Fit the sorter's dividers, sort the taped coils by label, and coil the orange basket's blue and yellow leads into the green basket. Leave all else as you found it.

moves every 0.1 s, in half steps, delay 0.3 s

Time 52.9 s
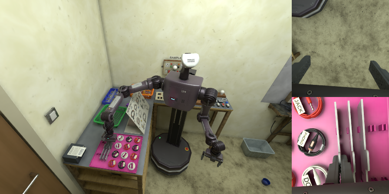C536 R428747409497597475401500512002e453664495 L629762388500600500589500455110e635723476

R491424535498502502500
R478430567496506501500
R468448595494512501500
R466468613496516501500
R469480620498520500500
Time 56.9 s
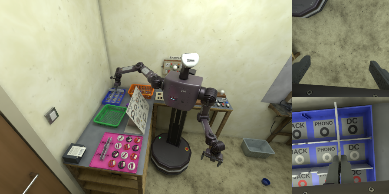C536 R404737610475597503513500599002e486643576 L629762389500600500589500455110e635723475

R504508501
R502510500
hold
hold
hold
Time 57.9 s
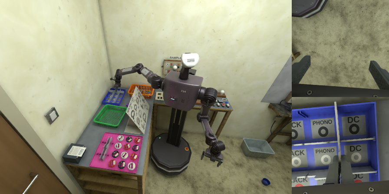C536 R404742609474597504513500599002e485647576 L629762389500600500589500455110e635723475

R500516500500500500511
R502506500
hold
hold
hold
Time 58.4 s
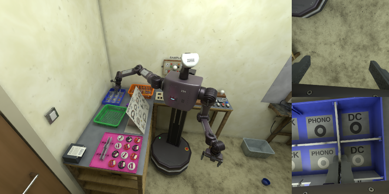C536 R404747609474597503513500599002e484650575 L629762388500600500589500455110e635723475

R502500498
hold
hold
hold
R502482500e501500504
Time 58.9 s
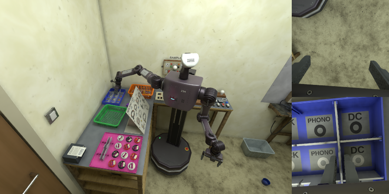C536 R404748609474597504513500599013e484650575 L629762389500600500589500455110e635723475

R502464498
R504444482
R505430458
R504440421498502498500
R503462388
R501480376498502498500e509492504
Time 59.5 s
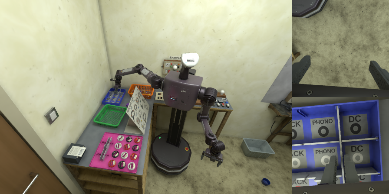C536 R404739607474597504513499599014e488643577 L628762389500600500589500455110e635723475

R506488373499500496500e500502500
R510492371496496497500e498506500
R516492373496492499500
R520492373496488499500
R523496372494484499500
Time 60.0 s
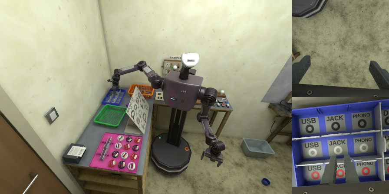C536 R404731575477597503514500599013e491640578 L629762388500600500589500455110e635723475

R523498372494480499500e478510489
R523496372494476501500e474512486
R522496374494472501500e471512484
R523498372492468500500e464514478
R519498371492464500500e459510473
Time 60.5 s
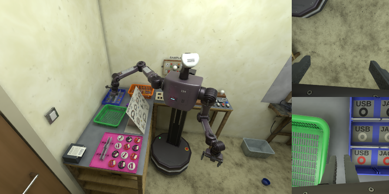C536 R409730539477597496499504600013e487642576 L629762388500600500589500455110e635723475

R516498373494462501500e452508465
R516498373494460501500e447516458
R512496372493458503500
R508498371493456503500
R506500373496454501500
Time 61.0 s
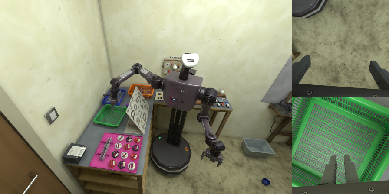C536 R414729503480596482466510593013e474645567 L629762388500600500589500455110e635722476

R504498372498452502500
R506500373500450502500
R508502373500448502500
R510502375501446504500
R513504378505448507500
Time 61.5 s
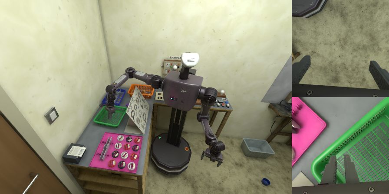C536 R415730466490595472429513569013e457649546 L629762388500600500589500455110e635722476

R517504377509452508500
R521502382512458509500
R523500390516466510500e502498351
R524498405517478508500e515486358
R523496419515488505500e527476371
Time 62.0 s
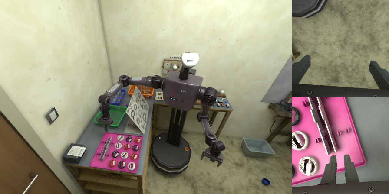C536 R418732431499597475404507527013e450654511 L628762388500600500589500455110e635722476

R516506450510496502500e527482412
R507512475e520496455
R503510495500500502500
hold
R502500502
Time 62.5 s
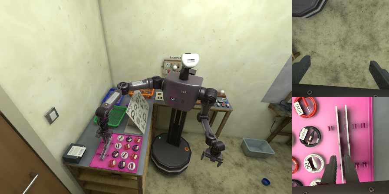C536 R423733410499599488401500513013e455650484 L629762388500600500589500455110e635723476

hold
R504502501
R502514500
R502528502
R502544502
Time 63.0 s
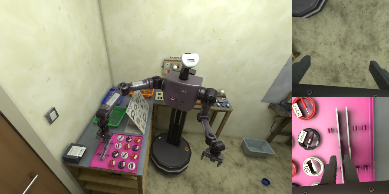C536 R423734409498599487401499513013e455650484 L629762388500600500589500455110e635723476

R502550502
R504542503
R502528502500500500500
R502512500
R504502503
